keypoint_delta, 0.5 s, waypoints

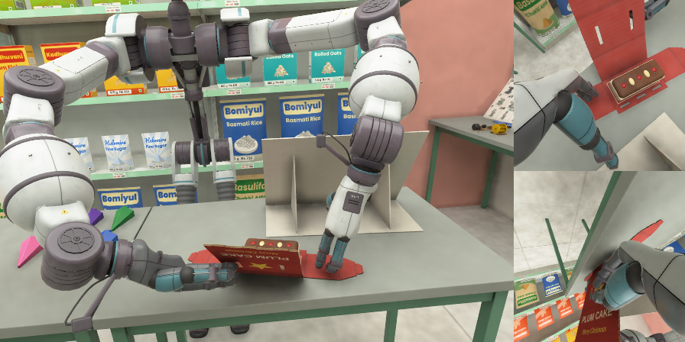R -80 370 472, 100 -2 -9, 8 68 73, 3, tips 21 46 153, 30 70 154, 6 70 155. L 143 397 638, -11 78 61, 27 -57 78, 119, tips 21 14 152, 30 -130 154, 5 -131 154. Base. Camera 463, -2 34 94, 100 6 0

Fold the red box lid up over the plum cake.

R498479527499507492500497489t500500500i500500500m500500500 L501507499500497501499500504t500500500m499480495 B500500500
